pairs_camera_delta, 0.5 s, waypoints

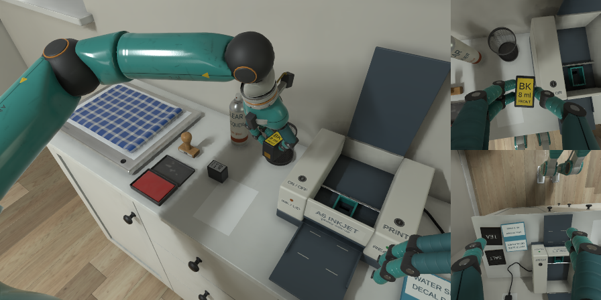R 246 164 314, 5 71 70, -81 -38 44, 126, tips 0 -75 146, 12 74 147, -12 74 147. L 104 -19 623, 29 49 82, 70 48 -54, 24, tips 0 19 145, 12 -22 146, -12 -22 146. Camera 1422, -5 -71 -70

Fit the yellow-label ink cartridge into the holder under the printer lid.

R: position x=+0 y=+0 z=+0 | L: position x=+138 y=+76 z=-57 rotation rx=-0.6 ry=-7.1 rz=-7.0 grip=-15 thumb thumb_x=+0 thumb_y=-23 thumb_z=-10 index index_x=+0 index_y=+19 index_z=-7 middle middle_x=+0 middle_y=+19 middle_z=-7
